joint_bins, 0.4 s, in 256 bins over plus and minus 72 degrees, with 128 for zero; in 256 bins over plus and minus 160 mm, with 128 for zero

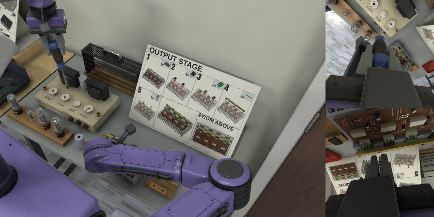R joints 86 24 73 132 -107 -115 -30, 400 -17 894, 68 2 -74, -3 100 0, 8. L joints 157 58 46 109 -16 -118 120, 426 287 1143, 0 0 -100, 65 -76 0, 29. Torso joints 733. Base. Camera 10 -355 1709, 55 33 -76, 56 -83 4

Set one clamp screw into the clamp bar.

128 128 127 128 127 129 128 1 128 128 128 128 128 128 128 0 128 128 128 128
